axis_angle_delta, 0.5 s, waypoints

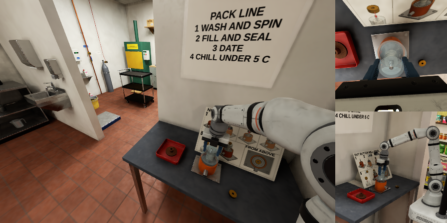R 454 176 143, 0 0 -100, 0 -100 0, 54. Base. Camera 3 192 609, 76 40 -51, 47 -89 0

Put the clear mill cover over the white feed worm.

position: -0.1 0.0 -0.6; gripper: 4.8
